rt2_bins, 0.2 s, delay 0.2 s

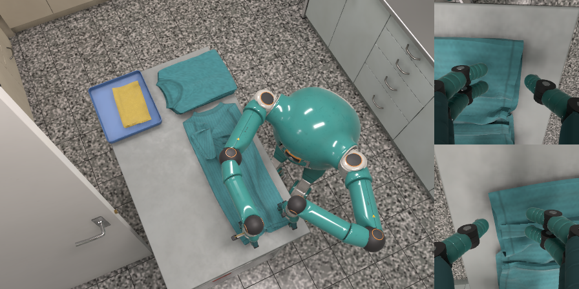R 571 64 66, -2 -4 -100, -41 -91 5, 42, tips 0 -29 145, 12 30 146, -12 29 146. L 408 142 65, -2 -4 -100, 45 89 -5, 41, tips 0 29 145, 12 -29 146, -12 -29 146. Base. Camera 910 190 1794, -31 -26 -92, -63 77 -1

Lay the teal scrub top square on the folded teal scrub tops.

0 128 128 119 128 128 128 171 128 128 128 128 128 128 128 128 128 128 128 119 127 127 127 170 128 128 128 128 128 128 128 128 128 128 128 128
